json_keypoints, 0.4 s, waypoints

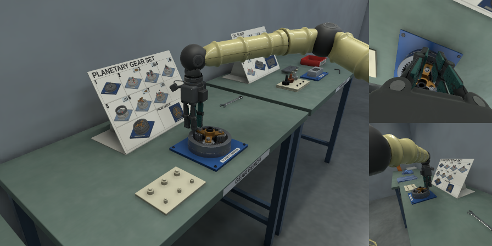R 806 -119 81, -1 -1 -100, 1 -100 1, 21. Base. Camera 292 634 530, 53 -72 -44, -81 -59 0
{"arm": {"points": [806.8, -118.3, 201.3, 805.7, -98.5, 81.1, 806.0, -139.6, 81.4]}, "base": [0.0, 0.0, 0.000]}

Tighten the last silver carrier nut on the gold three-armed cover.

{"arm": {"points": [794.9, -98.8, 200.8, 778.1, -86.2, 80.9, 809.5, -112.6, 80.7]}}
